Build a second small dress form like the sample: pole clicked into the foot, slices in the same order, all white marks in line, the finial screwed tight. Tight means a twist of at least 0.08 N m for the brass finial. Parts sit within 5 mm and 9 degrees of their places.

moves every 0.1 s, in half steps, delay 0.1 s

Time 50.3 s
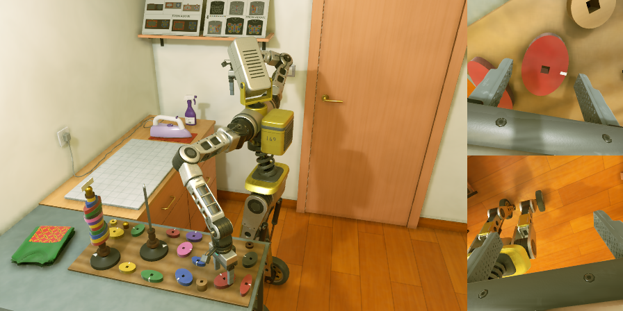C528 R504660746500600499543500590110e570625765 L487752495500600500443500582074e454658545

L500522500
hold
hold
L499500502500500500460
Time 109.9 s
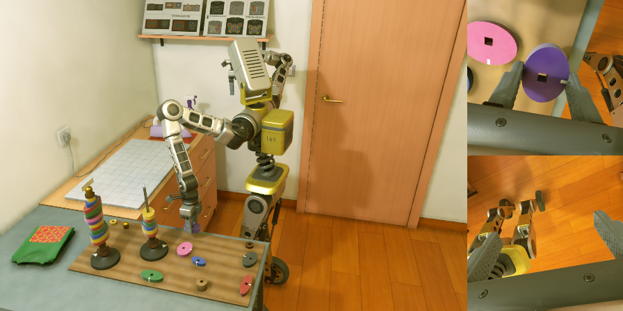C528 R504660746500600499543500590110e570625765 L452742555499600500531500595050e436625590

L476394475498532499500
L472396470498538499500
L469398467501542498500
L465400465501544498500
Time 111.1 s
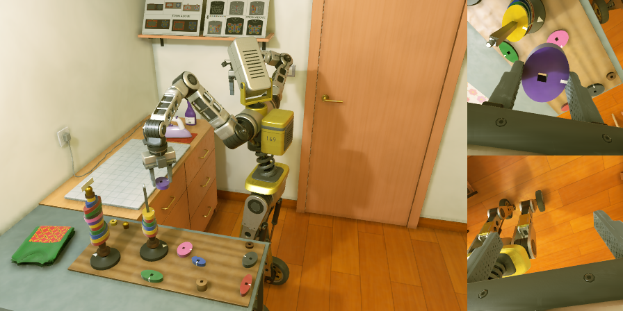C528 R504660746500600499543500590110e570625765 L430676538500600500592500539050e452605605

L477490499
L491498499500504500500
hold
hold
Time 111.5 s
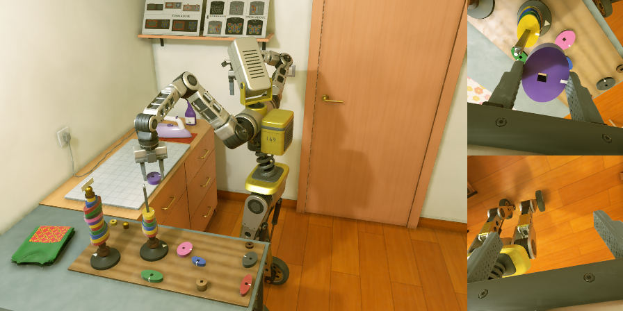C528 R504660746500600499543500590110e570625765 L424672538500600500595500530050e451606604

L488502500500500500509
L475502498
L465504499
L463506497500500500509
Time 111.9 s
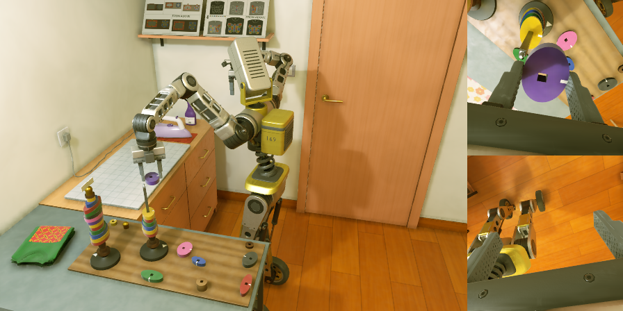C528 R504660746500600499543500590110e570625765 L422673538500600500595500530051e450607603

L471506497
L479506498502500501509
L490514501
L497520501
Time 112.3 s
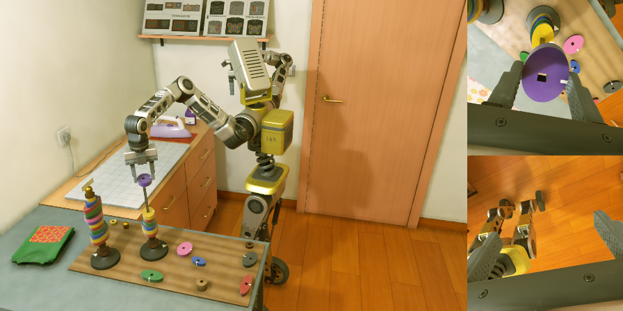C528 R504660746500600499543500590110e570625765 L415674537500600500595500530051e448609601

L500524500
L501526498
L500530500
L500532500
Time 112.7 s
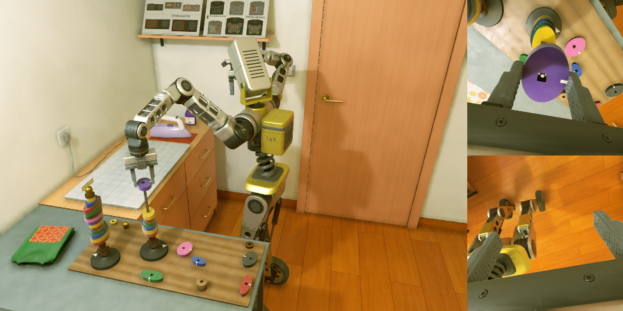C528 R504660746500600499543500590110e570625765 L415679537500600501595500530051e446610601

L499538502511500505500
L499540502525500509500
L500538500534502510500
L500534500537502513509
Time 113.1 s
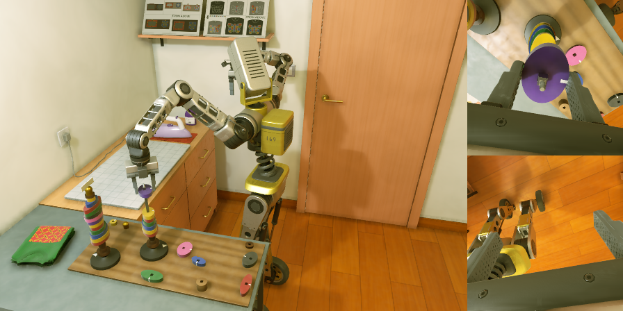C528 R504660746500600499543500590110e570625765 L415687538497600509595500530052e446612595

L499532502539500514500
L498534503537500513500
L499542502528500509500
L499550502517500504500
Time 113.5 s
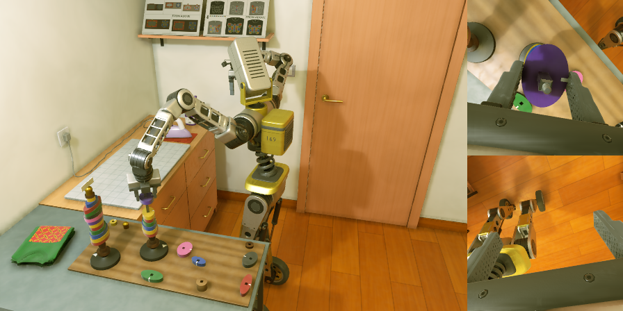C528 R504660746500600499543500590110e570625765 L415694538488592537596500529052e449615578

L499546502
L500538500497498501500
L501530498
L500520500
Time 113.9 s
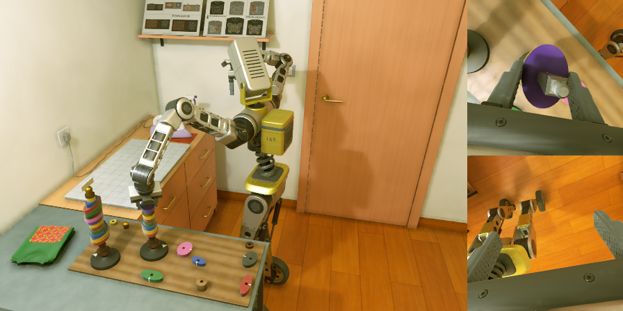C528 R504660746500600499543500590110e570625765 L414704538487589543596500530051e448620572

L500512500498500499500
L500504500498502499514
hold
L500498500500500500500
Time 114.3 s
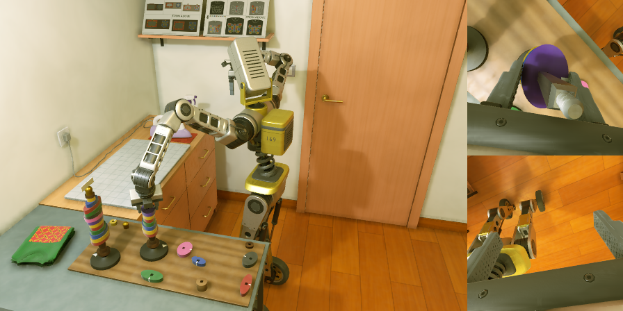C528 R504660746500600499543500590110e570625765 L414707538487590542596500529065e447621571

hold
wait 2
L505480489500486500500
L511460476498470499500
L519460472497450498500
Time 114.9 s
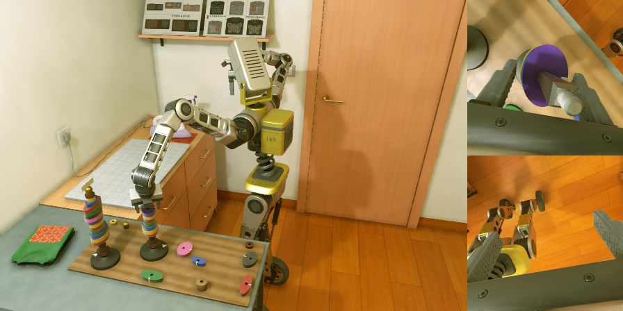C528 R504660746500600499543500590110e570625765 L415705537485590541594500533065e448620572

L523470472493432496500
L527490477493424493500
L528508483494424491500e485488545
L529524488493426488500e476500547
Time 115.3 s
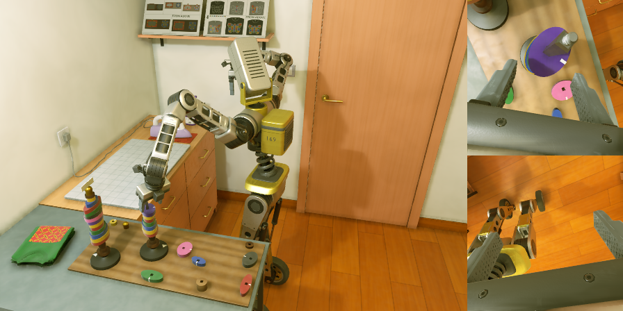C528 R504660746500600499543500590110e570625765 L420699531472592527569500572065e450614578

L530532494493426488500
L533542500494426487500
L536550504497426486509
L538558508501426484500
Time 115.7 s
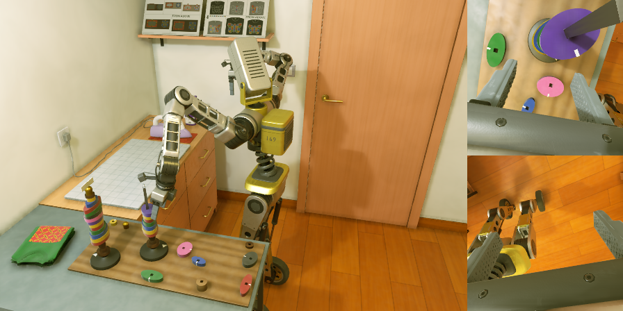C528 R504660746500600499543500590110e570625765 L426706530471595506519500598065e445615587

L538562511502426482500
L537568513504428483500
L537574513505428484500
L538578511510426485500
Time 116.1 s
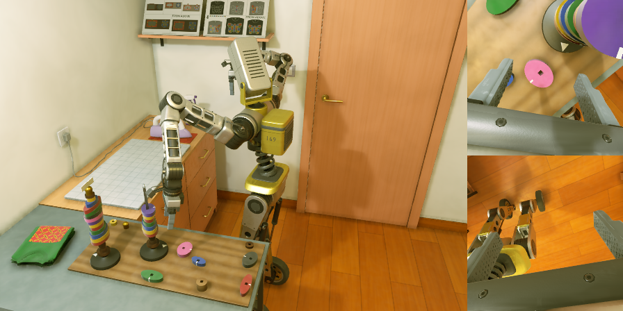C528 R504660746500600499543500590110e570625765 L435719532483598494464500593074e437623593

L538580511512426486500
L532580509512426489500
L527578506511430491500
L519566503508440496500
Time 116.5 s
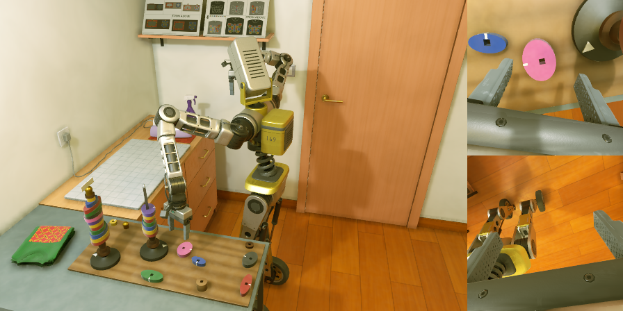C528 R504660746500600499543500590110e570625765 L443737534497600496420500559074e431636590

L509548501504456498500
L504524501503476499500
hold
L499500502
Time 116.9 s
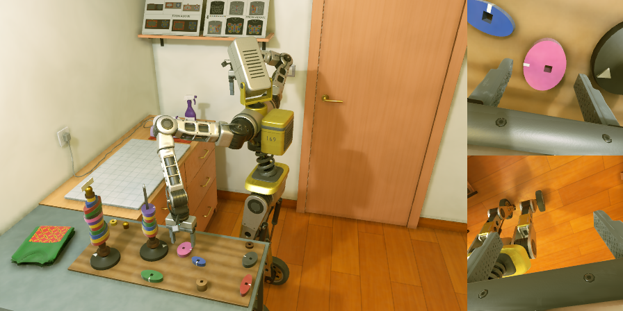C528 R504660746500600499543500590110e570625765 L446748534500600500404500529074e430644585

hold
hold
hold
L503520507
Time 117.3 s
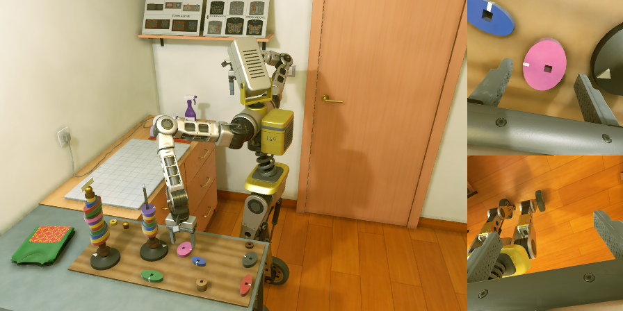C528 R504660746500600499543500590110e570625765 L445748534500600500404500529074e430643585

L504540512
L502546508
L501538503
L499520502
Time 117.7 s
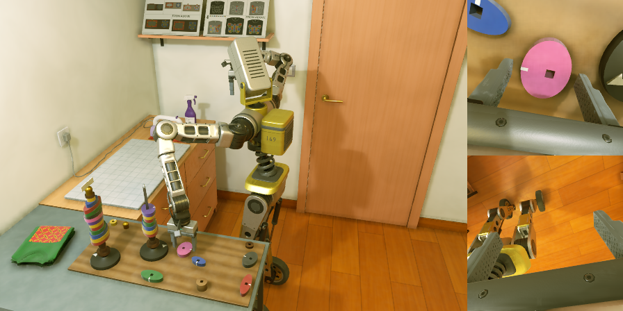C528 R504660746500600499543500590110e570625765 L446756536500600500404500529074e430647582

L500506500
L500500500
hold
L500500500500500500460
L500500500500502500460
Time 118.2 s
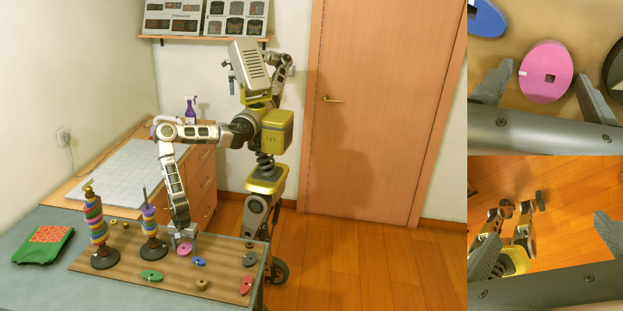C528 R504660746500600499543500590110e570625765 L446757536500600500404500529074e430648581

L500500500500502500460
L500500500500500500490
L500500500500500500490
L500500500500500500490
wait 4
L503472502
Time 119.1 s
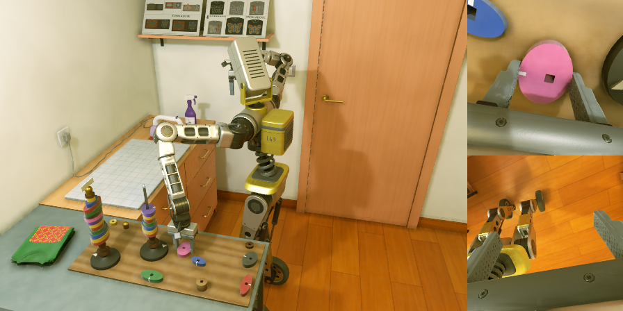C528 R504660746500600499543500590110e570625765 L446757536500600500405500530057e430648581

L505442503500498500500
L504414508500494500500
L500394512500490500500
L492384516500486500500
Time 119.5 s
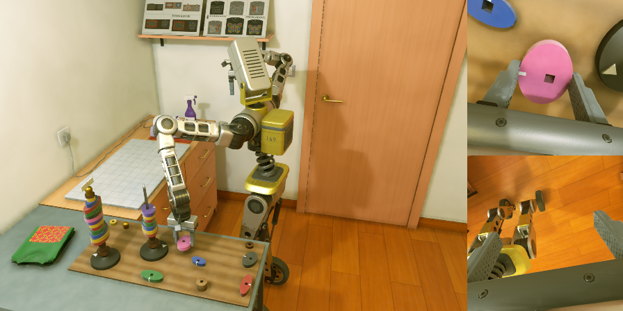C528 R504660746500600499543500590110e570625765 L447746537500600500404500528057e430641587

L483382518501482498500
L475382517501480498500
L468382515501476498500
L462384514501474498500
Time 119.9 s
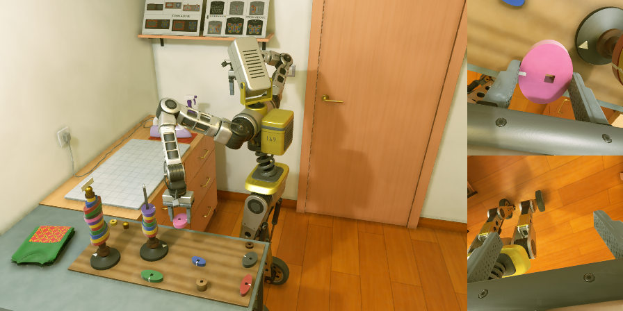C528 R504660746500600500543500590110e570625765 L443720540500600500401500516057e433630602

L457384515500474500500
L456386516500472500500
L455388518502472501500
L455392518503472499500
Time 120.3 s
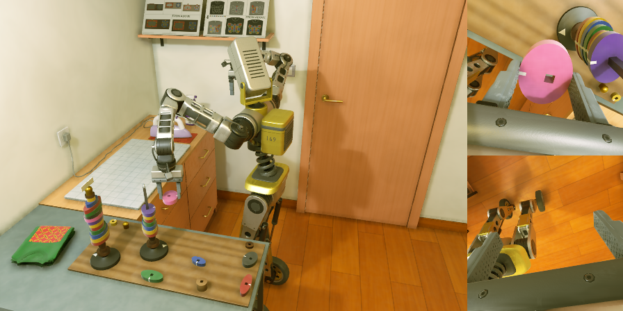C528 R504660746500600499543500590110e570625765 L435695544500600499400500496057e436624615

L456402516501470498500
L458432509500474500500
L463462497500478500500
L478484493
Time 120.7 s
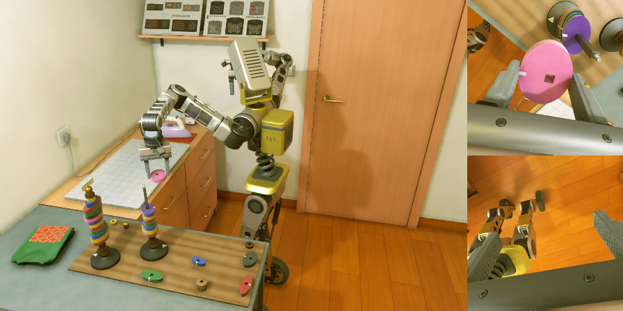C528 R504660746500600499543500590110e570625765 L425675547500600500403500475057e438622618

L492496497
hold
hold
L489502488500498500509
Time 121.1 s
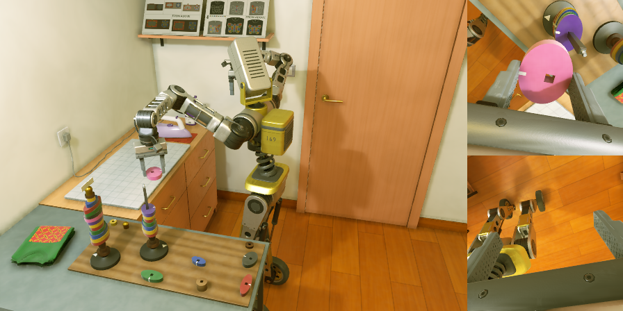C528 R504660746500600499543500590110e570625765 L423673547500600500405500470057e438622617

L477502473
L473506465
L473508465500500500509
L478506471
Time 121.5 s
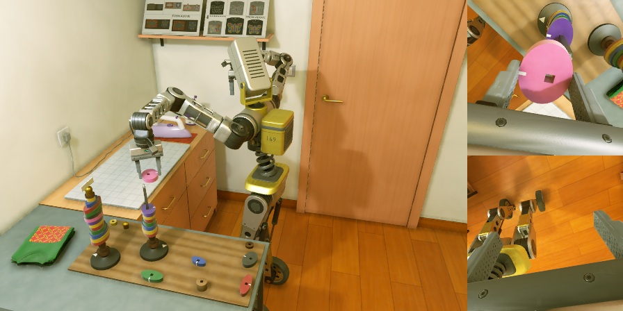C528 R504660746500600499543500590110e570625765 L419673542501600500405501469058e436623612

L484506480
L492514490499500502509
L498522496e498502499
L500526500
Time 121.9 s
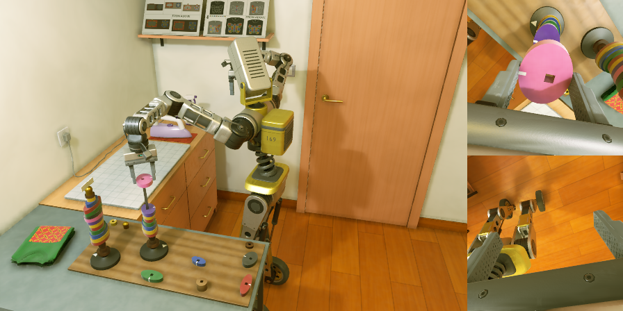C528 R504660746500600499543500590110e570625765 L415675537500600500405500469058e435625607

L500526500
L499532502
L499534502504500501500
L502536501517500507500
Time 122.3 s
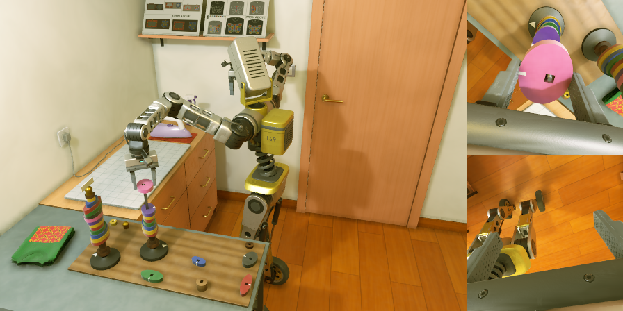C528 R504660746500600499543500590110e570625765 L415681537500600500405500469058e434627607

L502536501533500512500
L502530501541500515500
L499526502542500513509
L498524503542500513500
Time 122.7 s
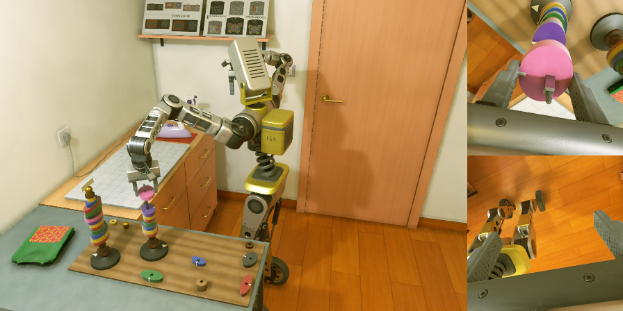C528 R504660746500600499543500590110e570625766 L415689538493598521405500469059e435626596

L498524503541500515500
L499526502541498515500
L499530502539500514500
L500536500522500507500
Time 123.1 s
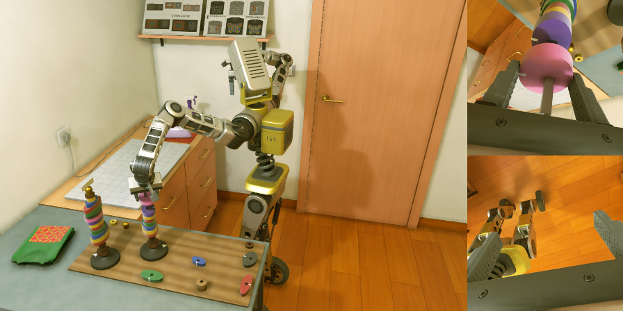C528 R504660746500600499543500590110e570625765 L415694538484585549405500469059e439627579

L500538500
L500532500496500499500
L500522500494500498500
L500512500
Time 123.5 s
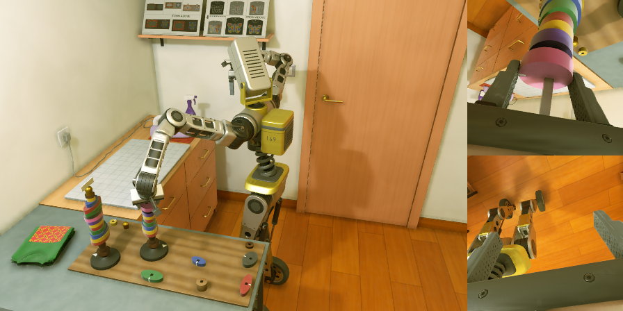C528 R504660746500600499543500590110e570625765 L415702538481580557405500469058e440632573

L500504500500500500515
hold
hold
hold
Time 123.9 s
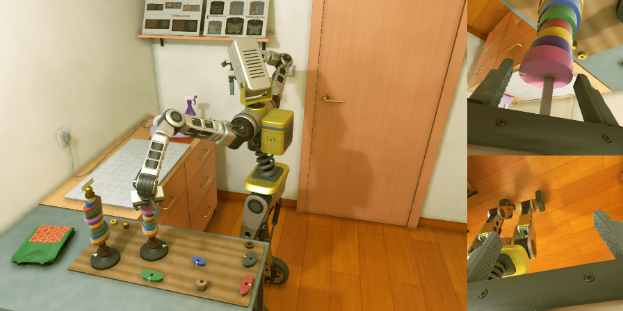C528 R504660746500600499543500590110e570625765 L415703538481581556405500469073e439632573

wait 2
L512484486
L529470471
L561478461498502499500
L591496460497506498496
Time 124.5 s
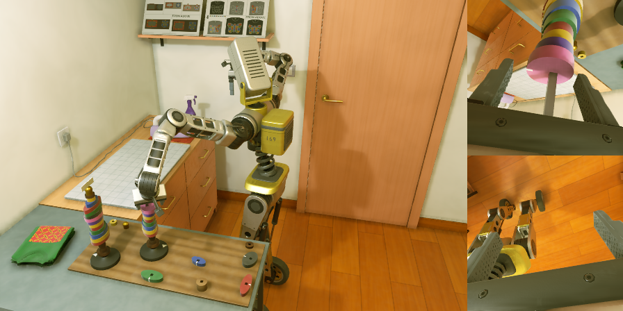C528 R504660746500600499543500590110e570625765 L419699534482581556405500469073e441631571

L606516467494508498500
L609532473491512496500
L610542479488514497500
L610548482486516496500
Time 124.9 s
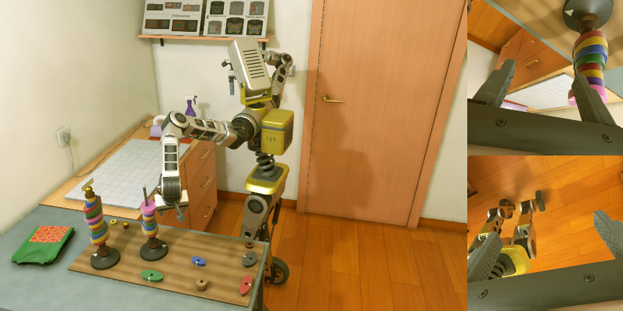C528 R504660746500600499543500590110e570625765 L442704527487584552403500476069e443632566

L608552485483520496500e509510482
L607556487482522495500e510510481
L606556488481524497500
L606558488478526497500
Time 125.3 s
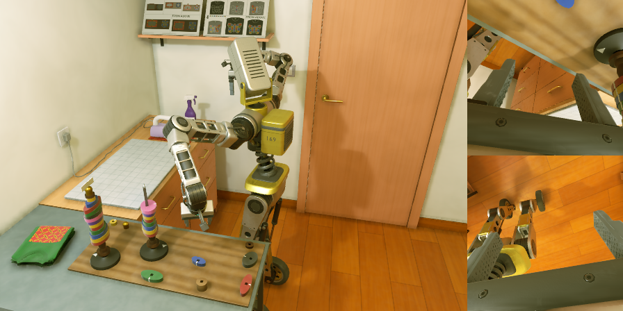C528 R504660746500600499543500590110e570625765 L466715523496590543400500490069e446634562

L606560488474528500500
L603562489473530501500
L600564489472534503500
L599566488469538503500
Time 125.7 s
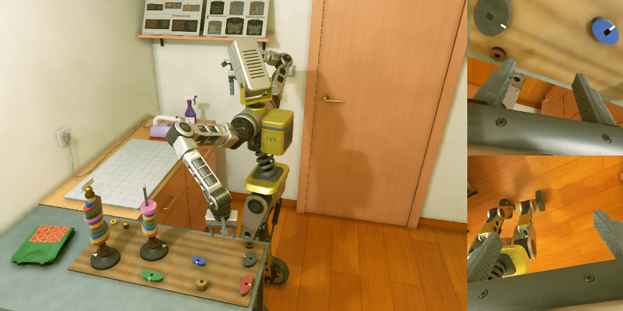C528 R504660746500600499543500590110e570625765 L489729521502597525401499512069e449637556

L592566491470542506500
L579566492474544507500
L557560494480540506500
L532546495488534504500
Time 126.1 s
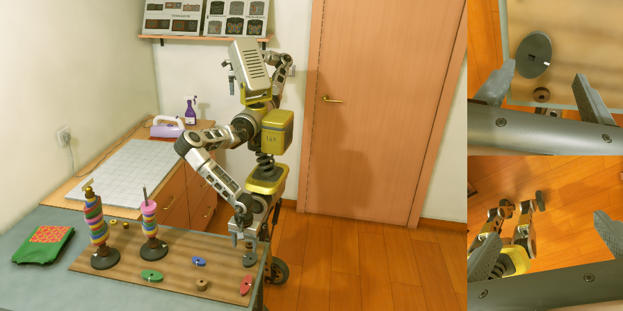C528 R504660746500600499543500590110e570625765 L508743519502600504409500542069e457643547

L514524497493520503500
L503508499497508501500
hold
hold
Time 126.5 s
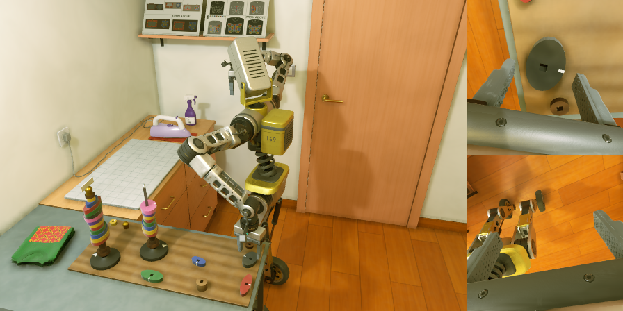C528 R504660746500600499543500590110e570625765 L511748518500600500415500553069e460647543

L501520506
L504540512502498501500
L503546509
L501538503
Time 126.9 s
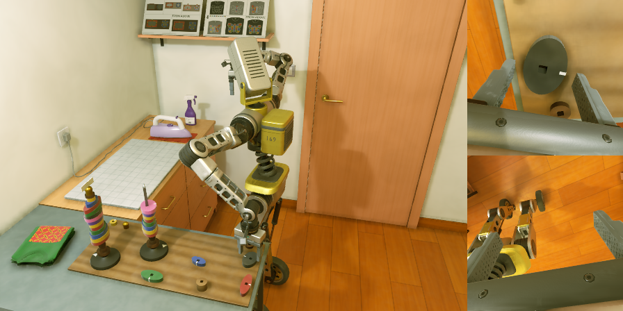C528 R504660746500600499543500590110e570625765 L511753520500600501415500552069e462649542

L500522500
hold
hold
L500498500498500499460
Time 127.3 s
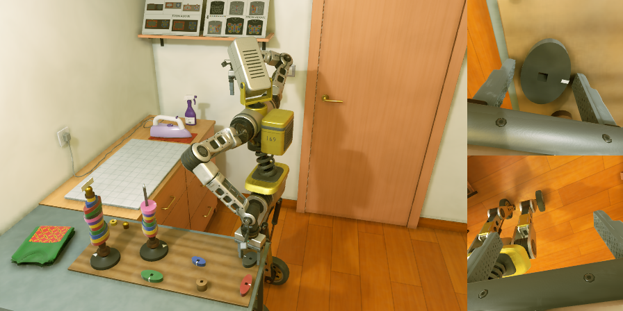C528 R504660746500600499543500590110e570625765 L511758520500600501415500552069e463652540

L500500500498500499460
L500500500500500500460
L500500500500500500490
L500500500500500500490
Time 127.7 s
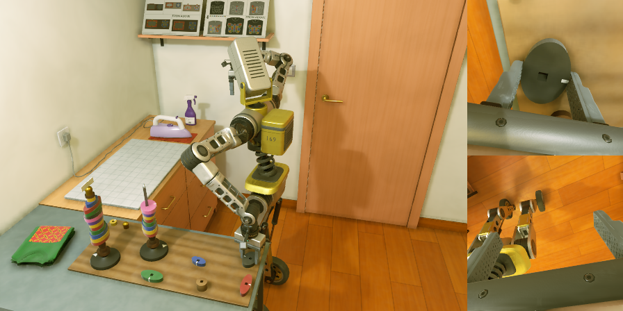C528 R504660746500600499543500590110e570625765 L511757520500600500415500552052e463652540

L500500500500500500490
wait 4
L496476499500510500500
L486450500500524500500
L466430504500542500500
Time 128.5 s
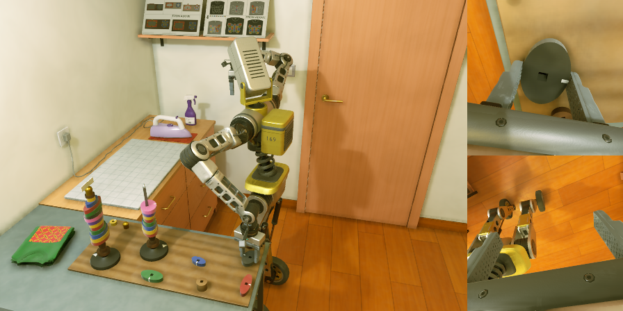C528 R504660746500600499543500590110e570625765 L511754520500600500418500557052e463651541

L446418510502558501500
L430414511502568501500
L420416512500572500500
L417420513500570500500
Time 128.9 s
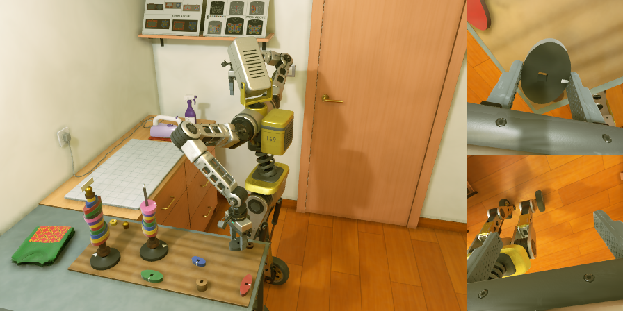C528 R504660746500600500543500590110e570625765 L498736522500600500451500587052e454636552

L416420514502570501500
L415422516502568501500
L414422515500566500500
L414422518500562500500
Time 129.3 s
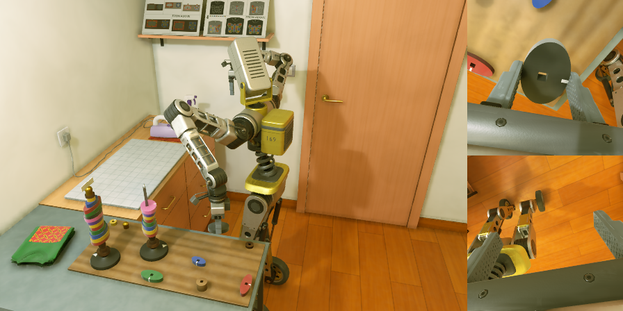C528 R504660746500600500543500590110e570625765 L479719525500600500502500600052e447622571

L414422518502560501500
L414422518502560501500
L416422519500558500500
L416422519500556500500
